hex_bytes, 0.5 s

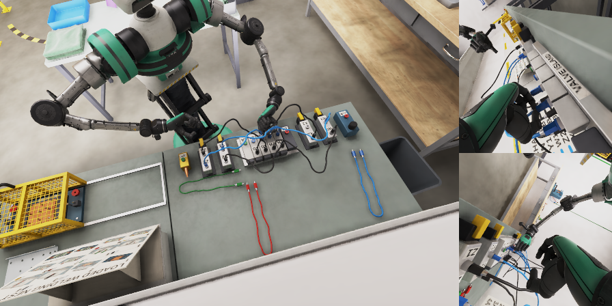R -215 811 532, 87 26 -42, 43 0 90, 12, tips 17 28 107, 17 66 108, 6 43 74, -10 40 66, -21 39 59. L 112 896 544, 29 14 -95, 96 1 30, 0, tips 17 -38 106, 19 -54 108, 7 -45 63, -10 -43 56, -22 -42 51. Base. Camera 992, -8 89 45, 100 9 0

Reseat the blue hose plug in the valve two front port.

800800800800800800E1D8008008008008008008008008008008008008008008007B18067EA800800800FFF800800800800800800800800800800800800800800800800800800
